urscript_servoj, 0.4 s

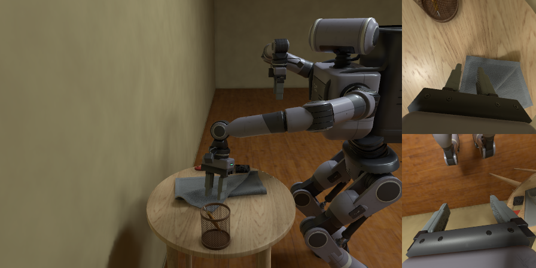R joints 111 16 -77 106 -64 102 -85, 311 -33 968, 0 0 -100, 0 100 0, 94. L joints 97 49 -111 57 -92 75 71, 564 505 770, 11 23 -97, 88 -47 -1, 36. Torso joints 220. Camera 493 1407 1312, 11 -93 -35, -99 -11 -3
servoj([1.9435, 0.2772, -1.3393, 1.8554, -1.1238, 1.7719, -1.4749]) # right
rq_move(0) # right
servoj([1.6948, 0.8627, -1.9366, 0.9952, -1.6063, 1.3115, 1.2378]) # left
rq_move(158) # left
set_torso([0.220])

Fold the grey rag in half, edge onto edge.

servoj([1.6257, 0.8411, -1.9334, 0.9355, -1.6051, 1.2457, 1.2217]) # left
